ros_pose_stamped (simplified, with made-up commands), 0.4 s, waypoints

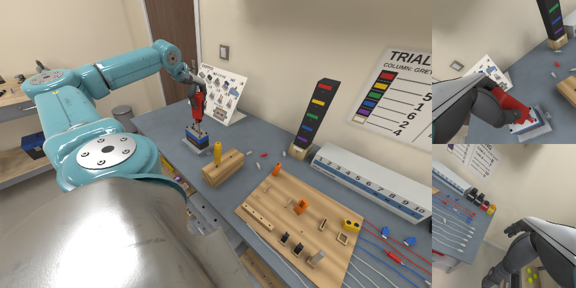R 369 -449 405, 0 0 -100, 100 0 0, 96, tips 15 -12 123, 21 106 124, 4 106 125. L 324 654 274, -1 0 -100, -91 -42 0, 33, tips 27 -21 124, 18 -72 125, 4 -67 124. Base. Head 61 40. Camera 86 74 586, 37 67 -65, 87 -49 0
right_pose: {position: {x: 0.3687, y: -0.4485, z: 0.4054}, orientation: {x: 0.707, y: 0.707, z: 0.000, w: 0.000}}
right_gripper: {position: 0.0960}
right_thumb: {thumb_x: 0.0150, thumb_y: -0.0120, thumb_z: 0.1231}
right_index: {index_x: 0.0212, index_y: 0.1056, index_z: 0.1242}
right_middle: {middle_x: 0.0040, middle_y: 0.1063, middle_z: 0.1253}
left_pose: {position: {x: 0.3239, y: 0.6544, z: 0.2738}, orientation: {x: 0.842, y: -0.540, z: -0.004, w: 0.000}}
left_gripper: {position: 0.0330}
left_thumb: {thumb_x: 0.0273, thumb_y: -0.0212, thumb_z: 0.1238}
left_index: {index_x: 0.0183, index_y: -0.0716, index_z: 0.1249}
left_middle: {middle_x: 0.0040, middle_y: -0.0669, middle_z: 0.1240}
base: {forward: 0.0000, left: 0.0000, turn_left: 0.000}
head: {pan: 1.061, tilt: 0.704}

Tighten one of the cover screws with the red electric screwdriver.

right_pose: {position: {x: 0.3692, y: -0.4485, z: 0.4049}, orientation: {x: 0.707, y: 0.707, z: 0.000, w: 0.000}}
left_pose: {position: {x: 0.3257, y: 0.6536, z: 0.2731}, orientation: {x: 0.900, y: -0.436, z: -0.004, w: 0.001}}
left_gripper: {position: 0.0212}
left_thumb: {thumb_x: 0.0083, thumb_y: -0.0398, thumb_z: 0.1192}
left_index: {index_x: 0.0213, index_y: -0.0587, index_z: 0.1224}
left_middle: {middle_x: 0.0051, middle_y: -0.0666, middle_z: 0.1239}
base: {forward: -0.0002, left: -0.0002, turn_left: 0.000}
